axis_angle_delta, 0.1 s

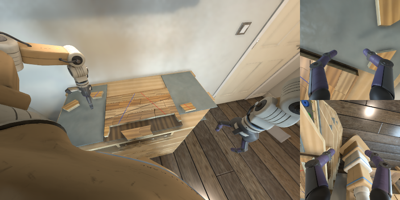R 376 -215 127, 0 1 -100, -71 -71 0, 79, tips 0 -48 146, 0 47 147. L 271 564 80, -19 9 -98, 46 89 -1, 68, tips 0 43 146, 0 -42 146. Base. Camera 86 35 603, 57 27 -78, 43 -90 0

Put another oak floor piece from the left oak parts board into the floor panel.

right position: 0.0 0.0 0.0; index: 0.0 0.0 0.0
left position: -1.9 5.5 0.2; rotation: 0.16 -0.05 0.99 3.8; gripper: 6.8; thumb: 0.0 0.1 0.0; index: 0.0 0.0 0.0
base: 0.0 0.0 0.0
